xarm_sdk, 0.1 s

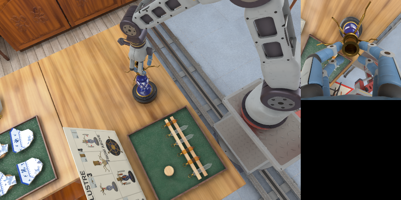R 573 -395 253, 0 0 -100, -80 -60 0, 33, tips 19 -25 146, 18 25 147, -18 24 146, -18 -24 146. Base. Camera 755 135 1037, -15 -42 -89, -87 48 -8
arm.set_servo_cartesian([573.2, -395.5, 252.8, -180.0, -0.2, -53.3])
arm.set_gripper_position(224)
arm.move_thumb(18.6, -24.6, 146.4)
arm.move_index(18.4, 24.6, 146.5)
arm.move_middle(-18.4, 23.7, 146.2)
arm.move_ring(-18.4, -24.3, 146.3)
base.move(0.0, 0.0, 0.0)

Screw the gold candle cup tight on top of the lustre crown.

arm.set_servo_cartesian([567.4, -403.4, 253.3, -180.0, -0.2, -21.8])
arm.set_gripper_position(223)
arm.move_thumb(18.6, -25.0, 146.6)
arm.move_index(18.4, 25.0, 146.5)
arm.move_middle(-18.4, 24.6, 146.2)
arm.move_ring(-18.4, -23.9, 146.4)
base.move(-0.1, -0.1, 0.0)
